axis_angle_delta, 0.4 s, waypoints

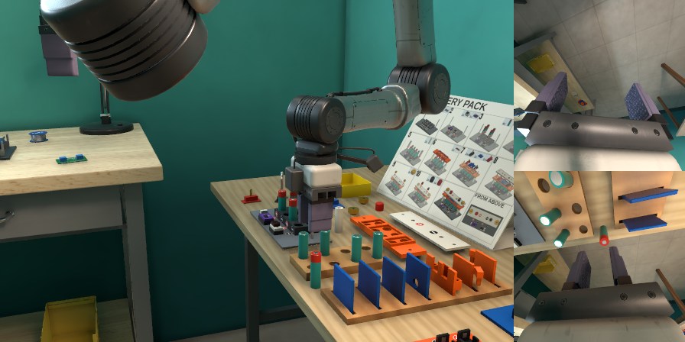R 156 -3 122, 0 0 -100, -51 86 0, 33. L 442 193 394, 0 0 -100, 0 100 0, 94. Base. Camera 56 836 439, 22 -94 -26, -97 -23 -1

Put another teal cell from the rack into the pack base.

right position: -0.4 1.2 -2.8; rotation: 0.87 0.48 0.10 0.1
left position: 0.0 0.0 0.0; rotation: -0.99 -0.13 -0.04 0.1
